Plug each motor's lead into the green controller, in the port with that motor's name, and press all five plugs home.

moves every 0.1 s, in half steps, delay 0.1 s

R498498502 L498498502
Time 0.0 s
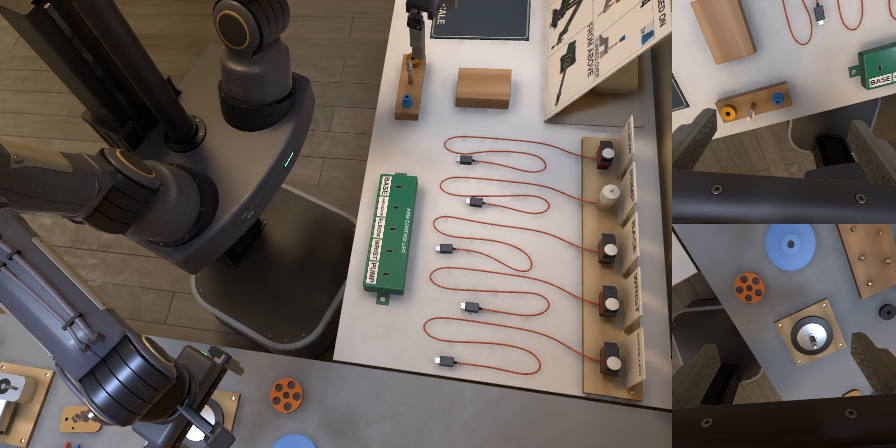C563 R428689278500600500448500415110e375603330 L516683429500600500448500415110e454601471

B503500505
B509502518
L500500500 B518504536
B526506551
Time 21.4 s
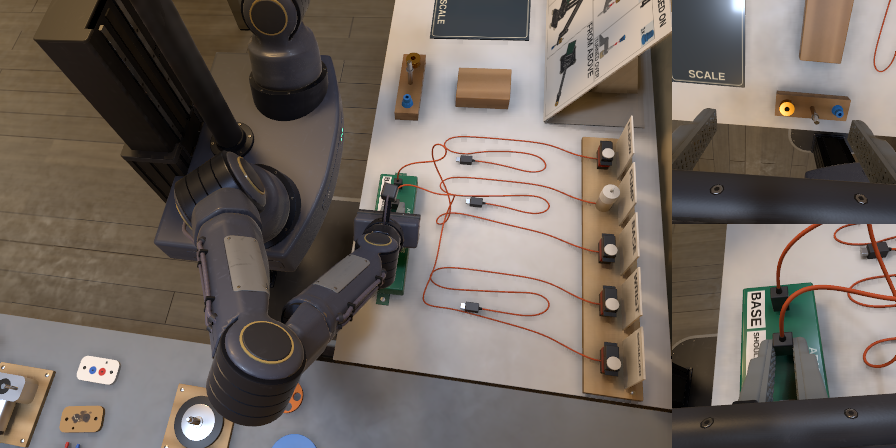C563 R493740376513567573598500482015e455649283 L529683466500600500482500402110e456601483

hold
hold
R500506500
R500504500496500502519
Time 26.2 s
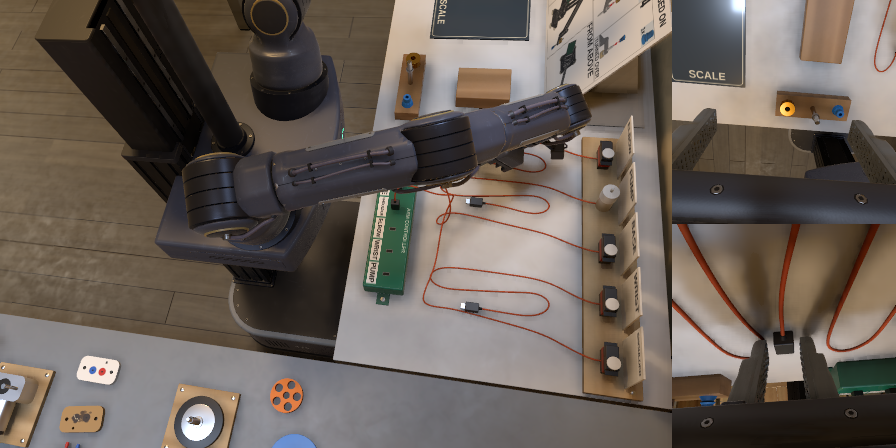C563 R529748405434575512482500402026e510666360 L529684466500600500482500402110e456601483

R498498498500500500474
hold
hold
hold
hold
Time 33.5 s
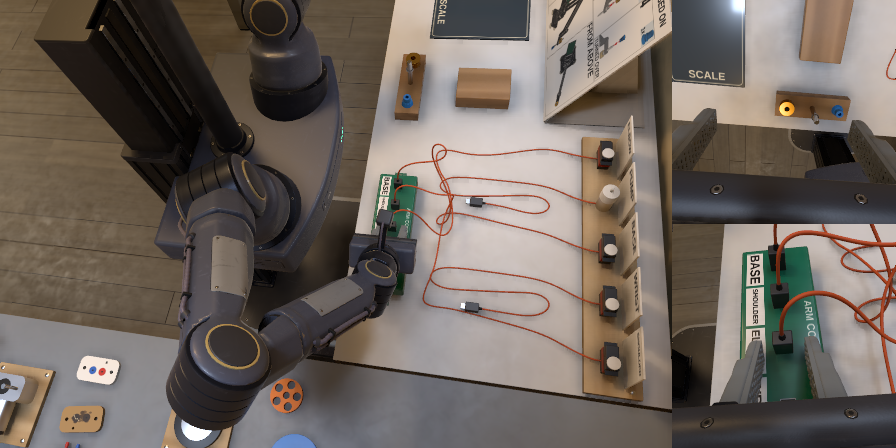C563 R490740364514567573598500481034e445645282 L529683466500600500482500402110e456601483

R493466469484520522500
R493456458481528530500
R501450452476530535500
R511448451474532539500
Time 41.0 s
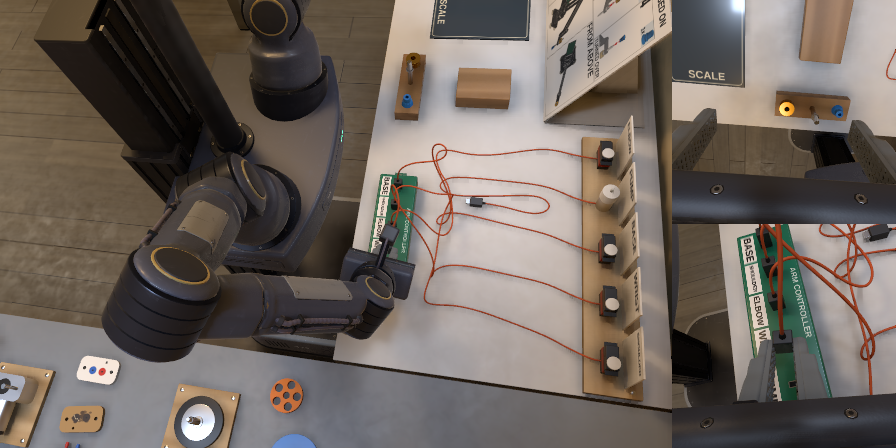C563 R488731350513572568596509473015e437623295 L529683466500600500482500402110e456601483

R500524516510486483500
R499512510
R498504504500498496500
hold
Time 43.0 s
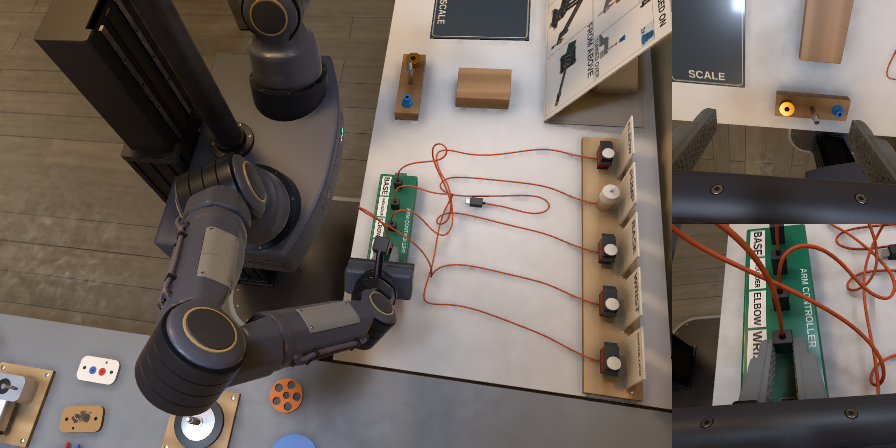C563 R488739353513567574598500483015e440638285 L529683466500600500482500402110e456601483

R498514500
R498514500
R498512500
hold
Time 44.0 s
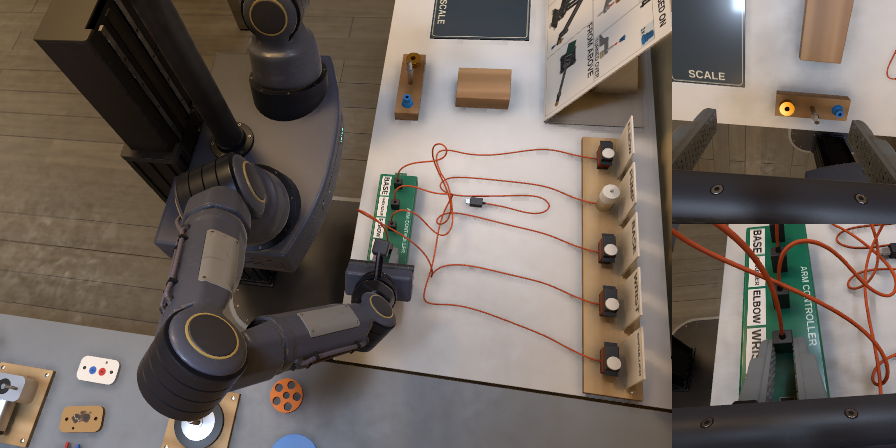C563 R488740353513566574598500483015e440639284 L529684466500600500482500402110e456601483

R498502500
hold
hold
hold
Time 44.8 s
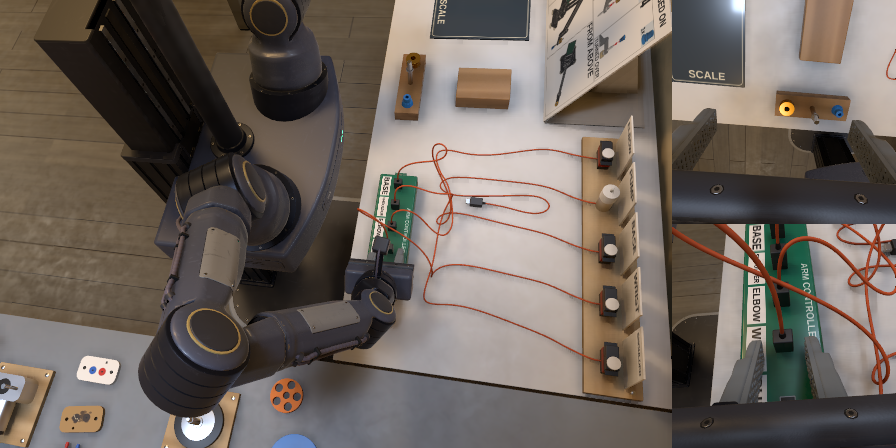C563 R488740352513568572598501481034e441637285 L529683466500600500482500402110e456601483

R495446456484520522500
R496426448479526530500
R507408451476530535500
R522400459474532537500
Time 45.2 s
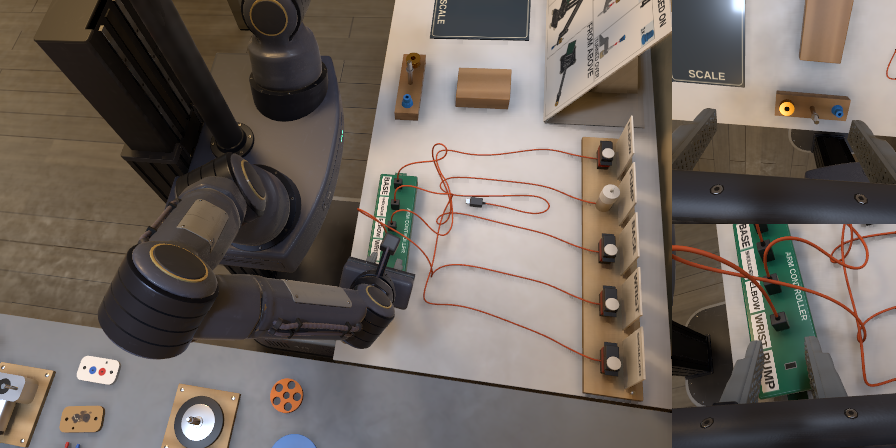C563 R487728343511578562593514467034e437622296 L529683466500600501482500402110e456601483

R545400485474532537500
R562412511474532539500
R573438542474532539500
R581462562474534539500
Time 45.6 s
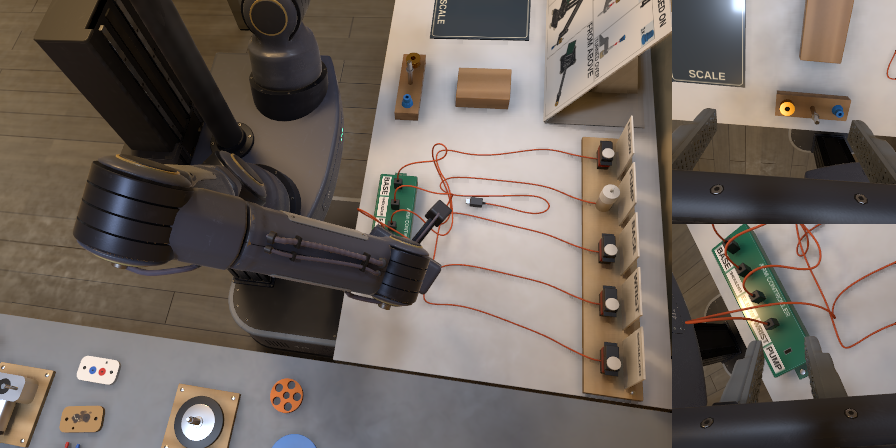C563 R497709342500589545577528443034e435608313 L529683466500600500482500402110e456601483

R583482575474534539500
R579492580474534537500
R578494584472534537500
R576498586472534537500
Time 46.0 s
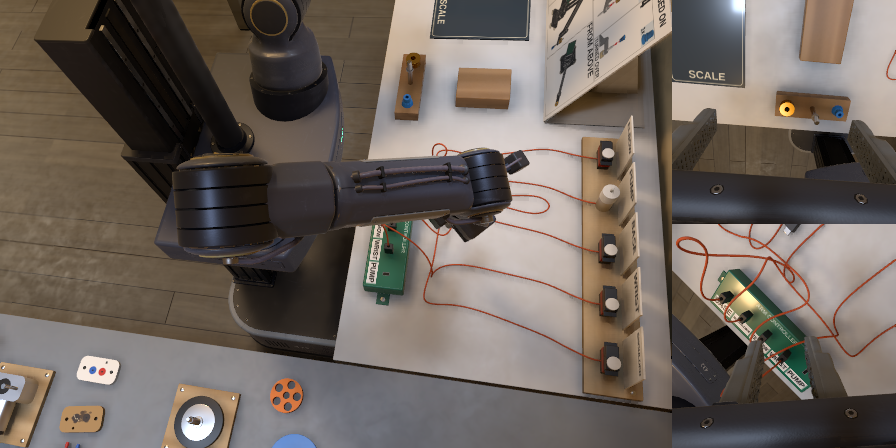C563 R514706357484594529552534422034e456612315 L529683466500600501482500402110e456601483

R577510582474534537500
R575530576474534537500
R559558562474534537500
R542580550474534537500
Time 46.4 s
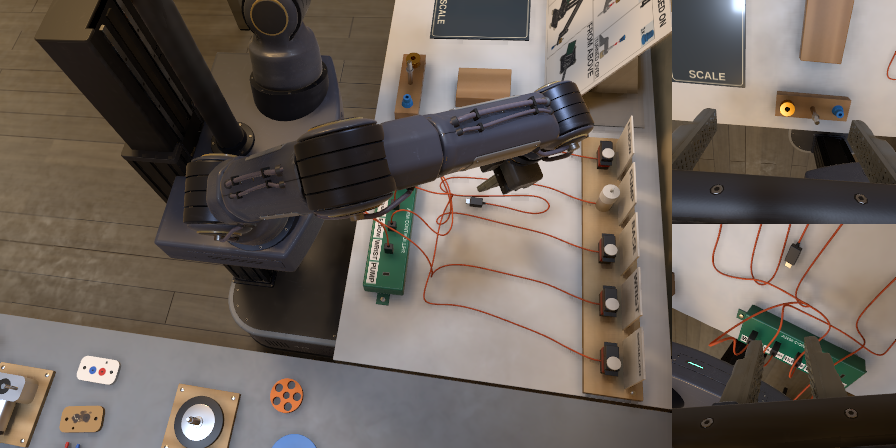C563 R532711374461590516519526405034e489628334 L529683466500600500482500402110e456601483

R523598530474534537500
R510604515476532535500
R501598506477528531500
R498586504481526526500
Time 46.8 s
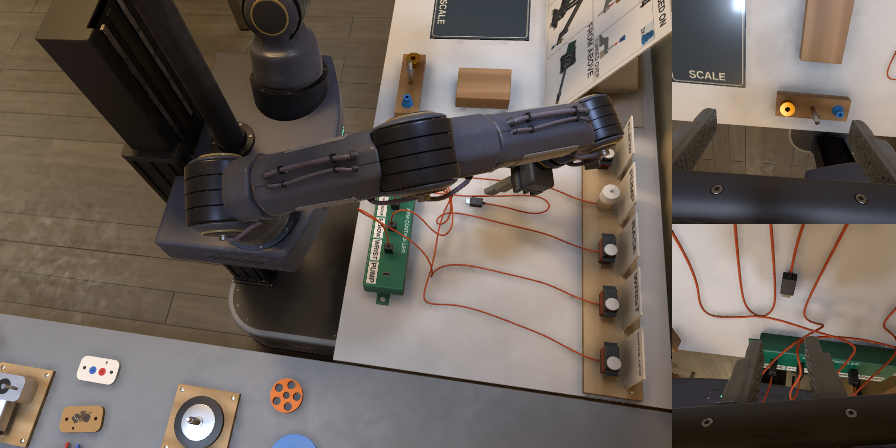C563 R535729379443582512495512401034e502643344 L529683466500600500482500402110e455601483

R500564502484520520500
R500542498489512513500
R498520498495506507500
hold
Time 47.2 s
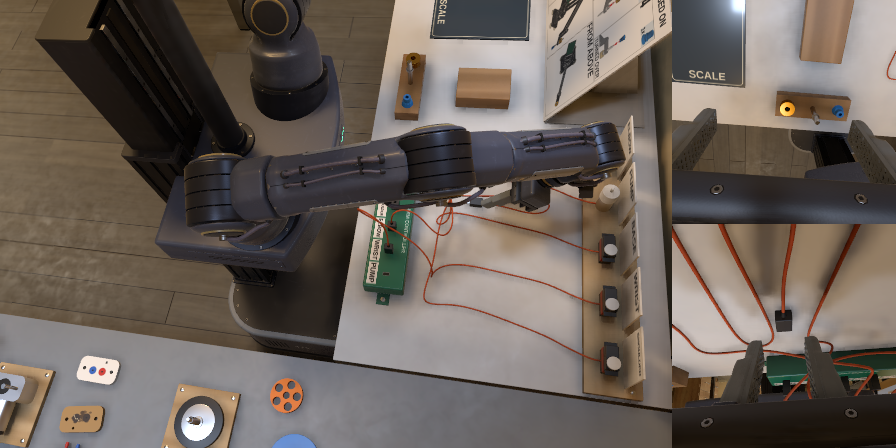C563 R535741379434574512482500402034e509659350 L529683466500600500482500402110e455601483

hold
R490504501502502500494
R482512502502502500492e498500484
R480522502500504500500
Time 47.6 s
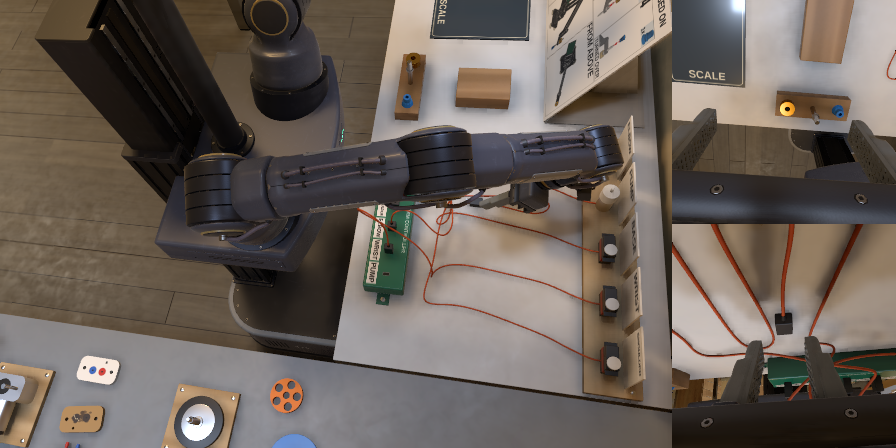C563 R534742380434574513481500402034e509660349 L529683466500600500482500402110e455601483

R482528502500504500500
R486526502
R492516499
hold
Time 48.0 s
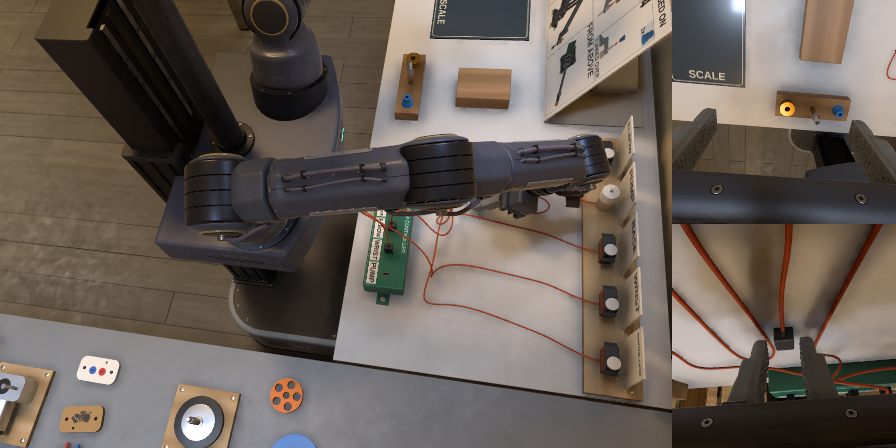C563 R531748380434574514479500402026e509661347 L529684466500600500482500402110e456601483

hold
R498498500500500498474
hold
hold
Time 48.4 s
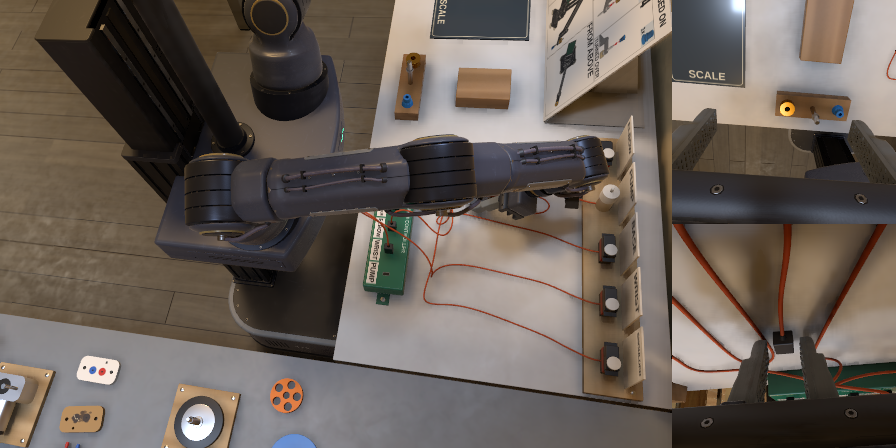C563 R531748380435574514479500402026e509661347 L529683466500600500482500402110e456601483

hold
hold
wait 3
R508478497505494493500
R518452496510488485500
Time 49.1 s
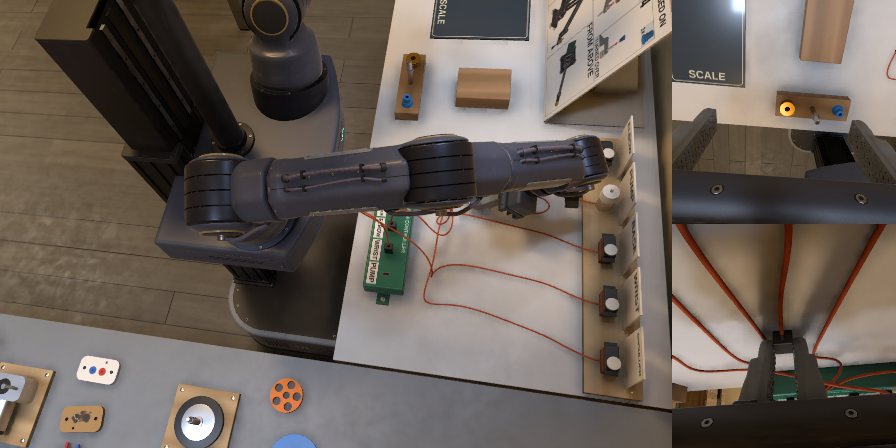C563 R531748380435575514479500402015e509660347 L529683466500600500482500402110e456601483

R532418495517480474500
R539396492521474470500
R533404492519476472500
R523428493514480478500
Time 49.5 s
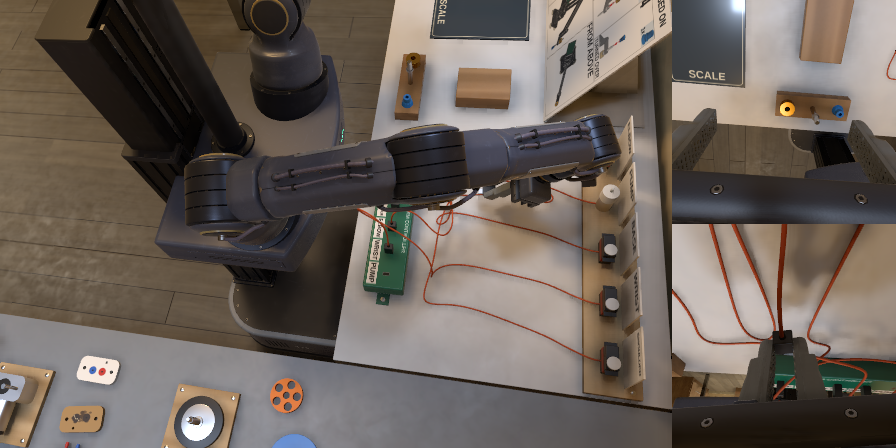C563 R538731379447584515496515401015e503646343 L529683466500600500482500402110e456601483

R510464495507490489500
hold
hold
hold
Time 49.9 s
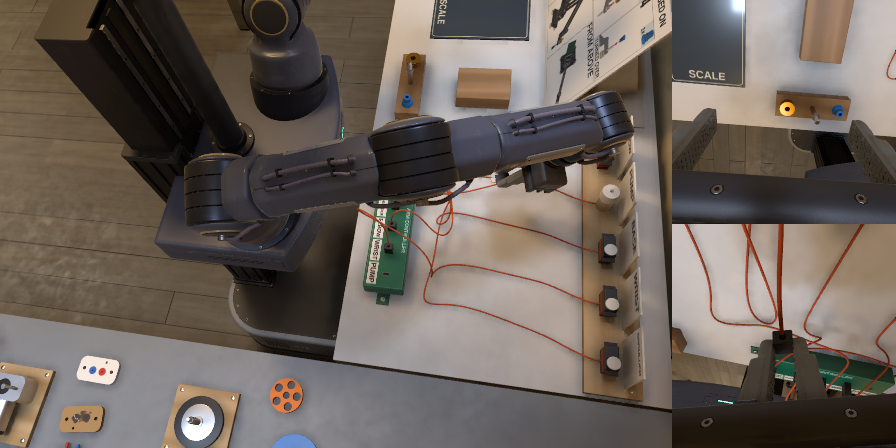C563 R541724378452587516503519402015e501643342 L529683466500600500482500402110e456601483

hold
R508474497505494491500
R517444492512486483500
R518406480519476472500
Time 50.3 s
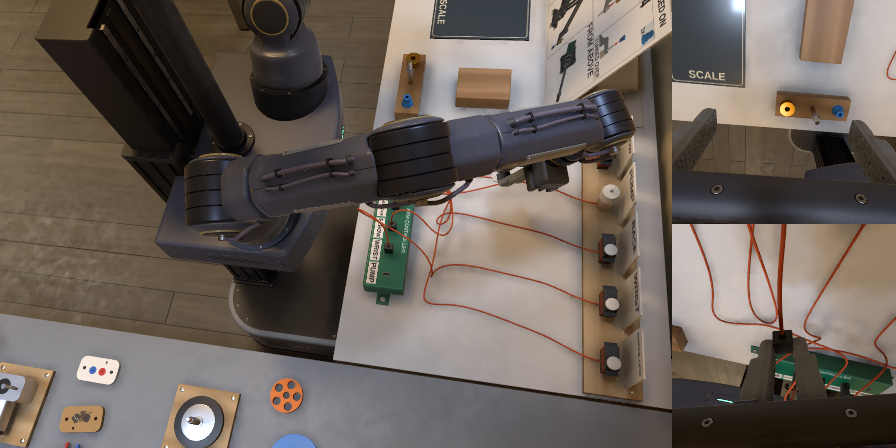C563 R542721378455588516507522403015e501642342 L529684466500600500482500402110e456601483

R504392467522470465500
R466402447526466461500
R424436434526466463500
R396468429526468463500
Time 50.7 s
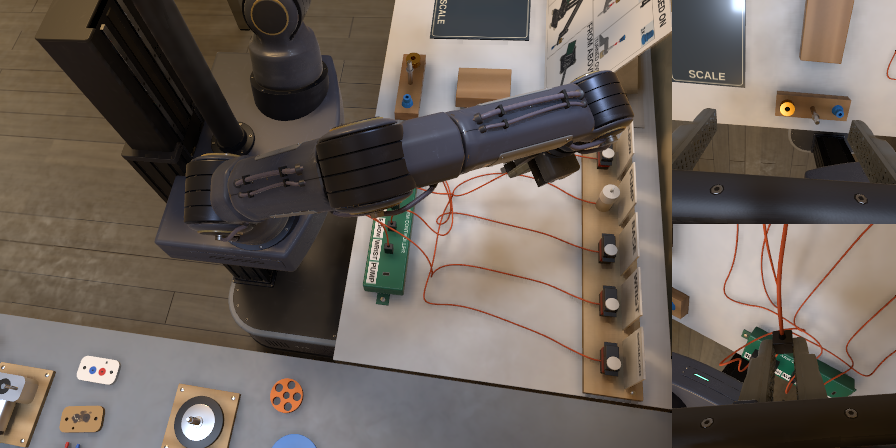C563 R539702370473593523533532411015e488627331 L529684466500600500482500402110e456601483

R386488432526468463500
R382498432526468463500
R382500434524468465500
R382502432524466463500
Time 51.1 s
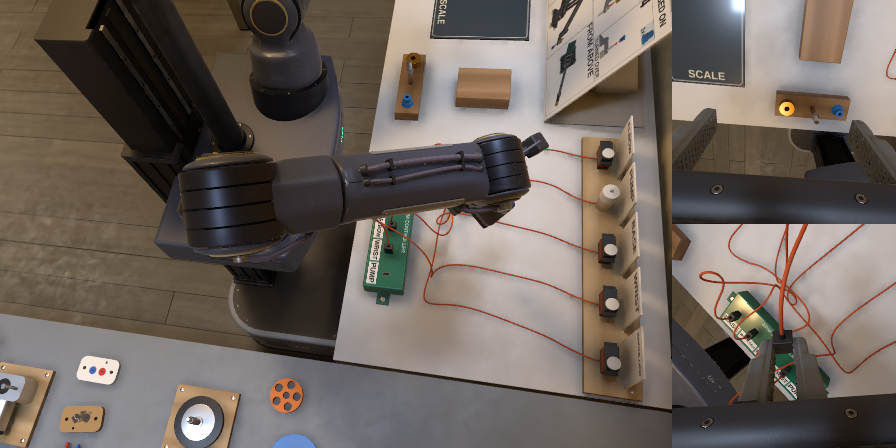C563 R514700354494592538564533430015e450611314 L529683466500600500482500402110e456601483

R382508432526466463500
R387530440526466463500
R400556451526466463500
R432590467526466461500
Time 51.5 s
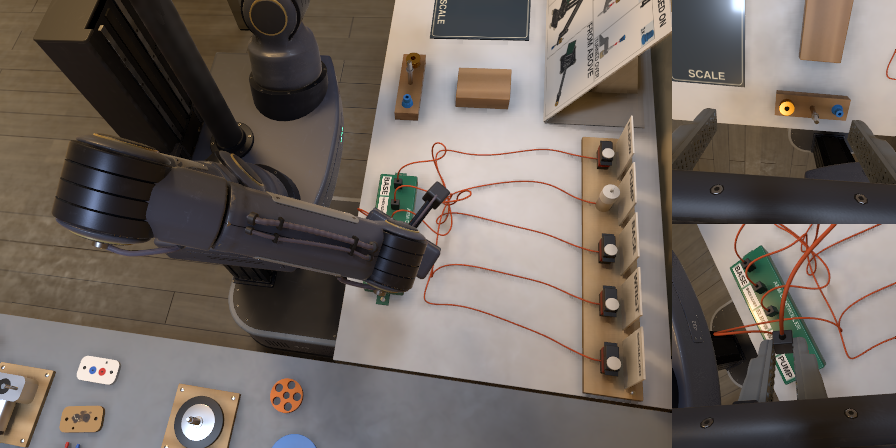C563 R491706342507584554585524453015e429605318 L528683466500600500482500402110e456601483

R462614484524466461500e531566398
R486620498522468465500e538598371
R496604504519474470500e532608386
R499578506514480476500e523588419
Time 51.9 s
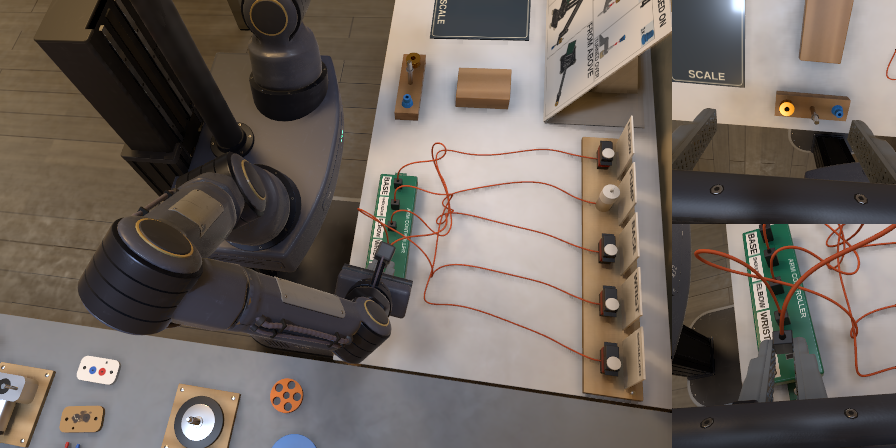C563 R487729340512570570597507476015e436623295 L529683466500600500482500402110e456602483

R497552506508486483500e512562448
R496526504
hold
hold
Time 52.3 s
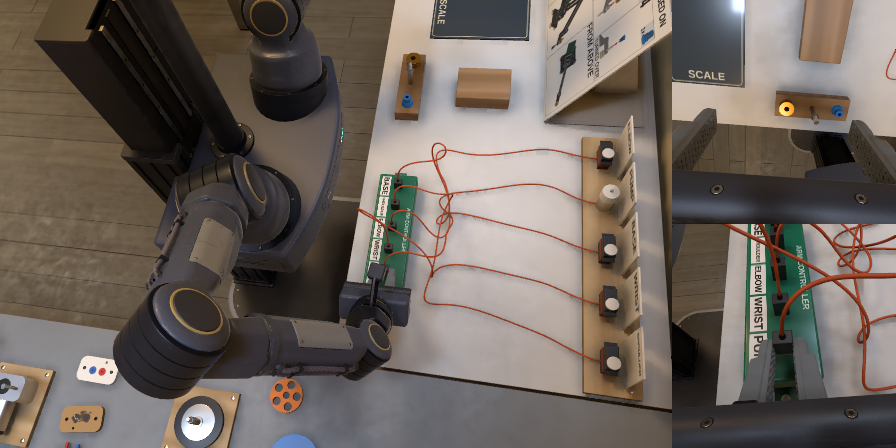C563 R486736341513566574598500482015e437632288 L529683466500600500482500402110e456602483

hold
hold
R498502502498500498500
R498504502
R498508502498500500500
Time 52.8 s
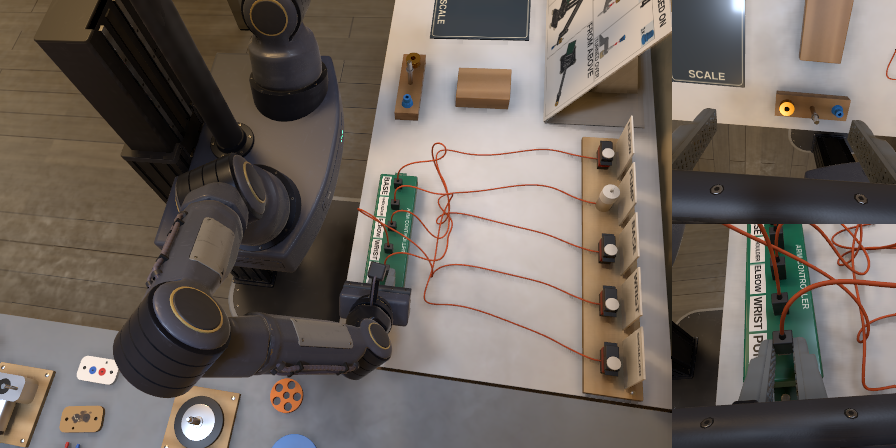C563 R486737341513567573598500482015e437631288 L529683466500600500482500402110e456602483

R498510502
R498510502
R496510500
R496508500
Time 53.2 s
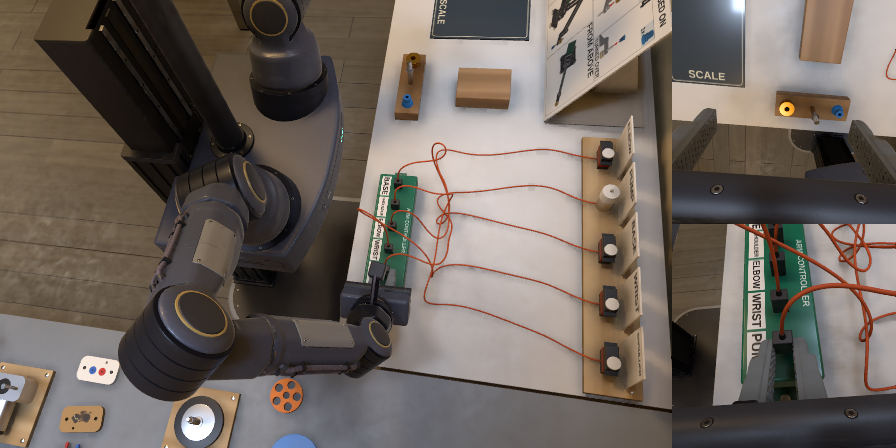C563 R486738342513567573598500482015e438633288 L529683466500600500482500402110e456602483

R498506500
hold
hold
hold
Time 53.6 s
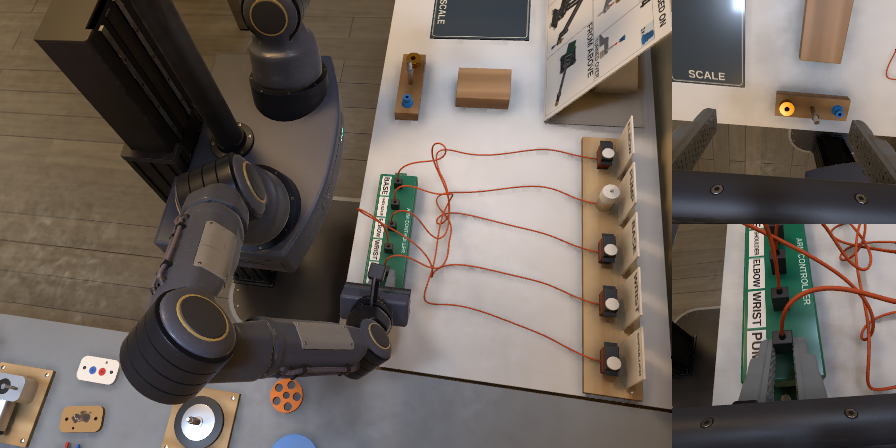C563 R486739342513567573598500482015e438634287 L529683466500600500482500402110e456602483

R498508500
R498514500
R498514500
R498512500
hold
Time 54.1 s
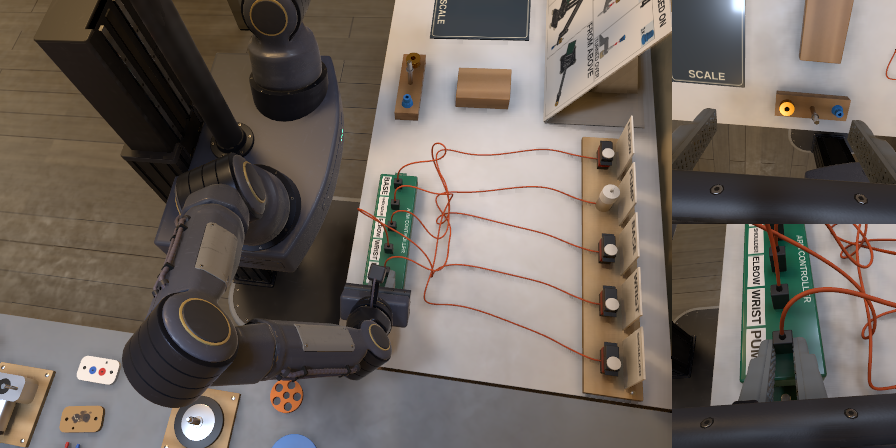C563 R486740342513567573598500482015e439635286 L529683466500600500482500402110e456601483

hold
hold
hold
hold
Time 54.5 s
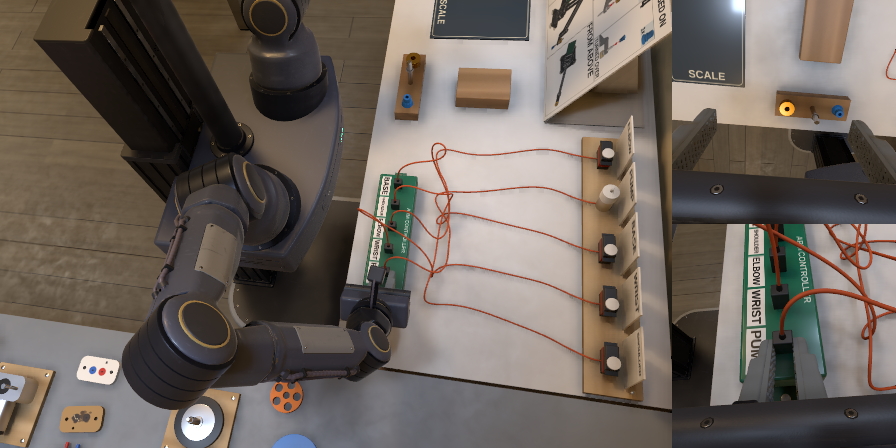C563 R486740342514566574598500482015e438635286 L529683466500600500482500402110e456601483

R498508502
R498504502494500501519
hold
hold
hold
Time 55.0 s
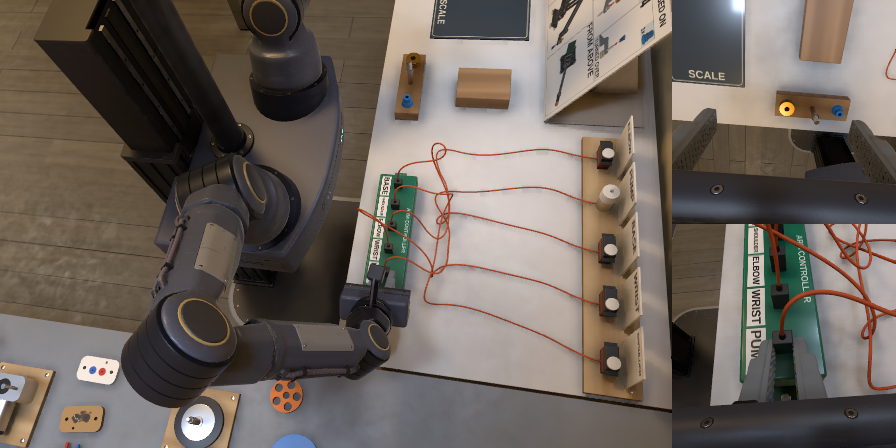C563 R486740342514567573598500482015e438634286 L529683466500600500482500402110e456602483

hold
R498500502
R496498500
R495490492
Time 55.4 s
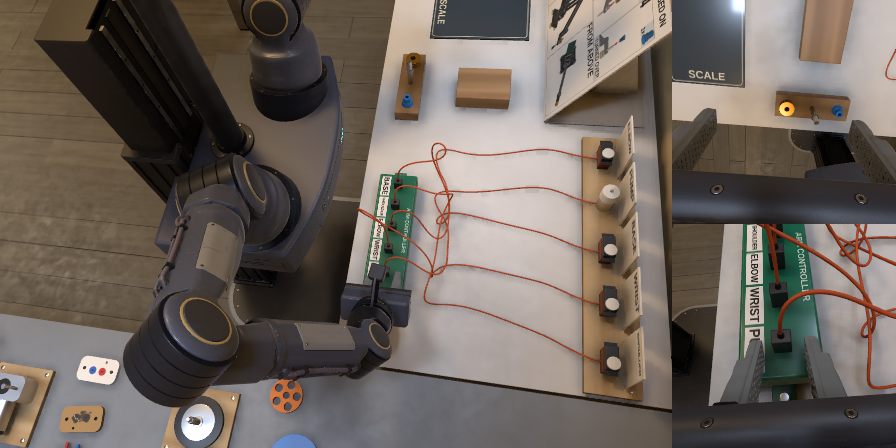C563 R486740342514568572598500482033e439634287 L529683466500600500482500402110e456602483

R496478478500500500540
R500460460500498500540
R506448445500492500540
R523444435500482500540
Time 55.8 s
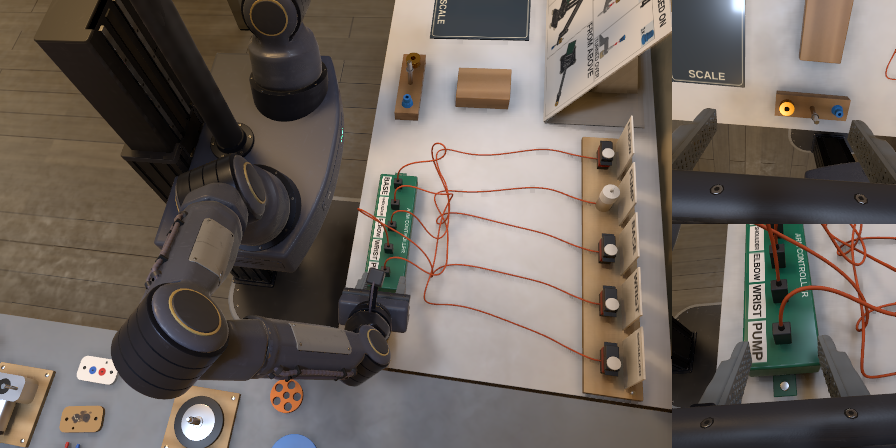C563 R486736337513568572598500482062e436631289 L529683466500600500482500402110e456602483

R543448435500472500536
R562458441500466500500
R573468452500466500500
R570478462500470500500
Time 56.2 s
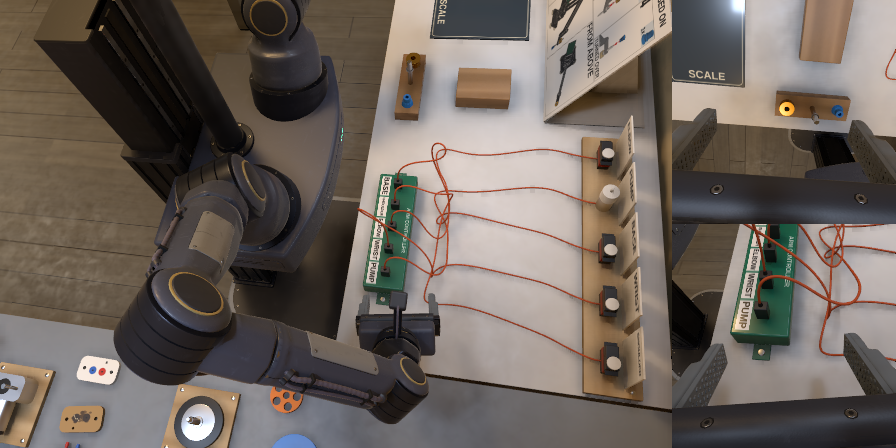C563 R496725323498568573600500503110e444631290 L529683466500600500482500402110e456602483

R557484474500476500500
R542488481500482500500
R529492491500488500500
R514496496
